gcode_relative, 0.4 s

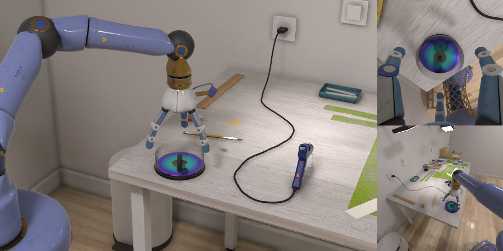R 550 246 849, 1 1 -100, -45 -90 -2, 142, tips 0 -82 147, 71 41 147, -71 41 147. Camera 118 -1111 1614, 28 84 -46, 95 -32 0

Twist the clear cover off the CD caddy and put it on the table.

G91 G1 X-1.0 Y1.0 Z-46.4
